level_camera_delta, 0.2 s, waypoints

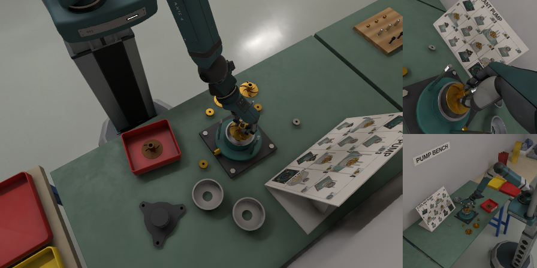R 133 715 390, 0 100 0, 82 0 -57, 13, tips 15 31 124, 22 60 125, 3 57 124. Base. Camera 837, 0 89 45, 100 0 0

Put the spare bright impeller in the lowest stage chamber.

R500526500500500500487t502520493i498485494m501495498 B500500500
